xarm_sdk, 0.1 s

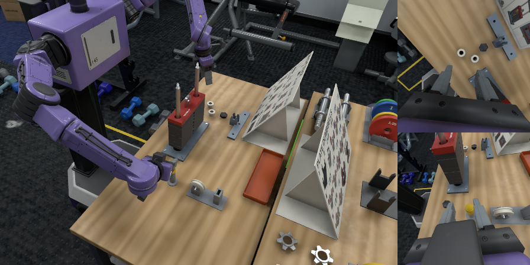R 564 -262 871, -12 81 -57, 99 14 -1, 42. L 499 194 917, 13 12 -98, 68 -73 0, 50. Base. Camera 908 -815 1631, -28 66 -69, 90 43 5
right.set_servo_cartesian([563.8, -261.6, 871.3, -179.4, -55.2, 97.4])
right.set_gripper_position(378)
left.set_servo_cartesian([498.7, 194.1, 917.4, 180.0, -10.1, 42.9])
left.set_gripper_position(452)
base.move(0.0, 0.0, 0.0)

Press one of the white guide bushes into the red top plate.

right.set_servo_cartesian([576.4, -247.6, 870.7, -179.8, -55.2, 99.0])
left.set_servo_cartesian([500.3, 206.3, 917.0, 180.0, -10.0, 44.1])
base.move(-4.8, 0.0, -0.6)
